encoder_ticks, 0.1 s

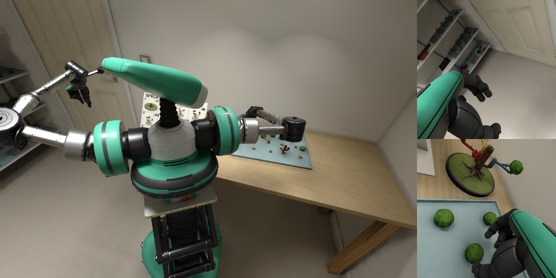R joints 104 104 -113 106 -84 38 159, 418 -477 55, 0 0 -100, 96 29 0, 29, tips 15 16 125, 15 77 125, 7 44 74, -10 40 66, -21 39 60. L joints -8 110 36 115 81 -84 67, 475 368 331, 0 1 -100, -85 -53 0, 45, tips 15 -16 124, 24 -76 125, 6 -77 125, -10 -40 66, -21 -39 59. Torso joints 242. Base. Camera -538 44 835, 74 -24 -63, -28 -96 3
3226,3226,759,3253,1095,2482,3861,29,15,16,125,15,77,125,7,44,74,-10,40,66,-21,39,60,1952,3296,2458,3354,2973,1093,2806,45,15,-16,124,24,-76,125,6,-77,125,-10,-40,66,-21,-39,59,242,0,0,2048

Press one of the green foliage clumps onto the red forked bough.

3220,3222,751,3248,1099,2469,3854,31,15,14,125,16,79,125,7,44,74,-10,40,65,-21,39,60,1952,3297,2458,3353,2973,1093,2806,46,15,-16,124,24,-76,125,6,-77,125,-10,-40,66,-21,-39,59,242,0,0,2048
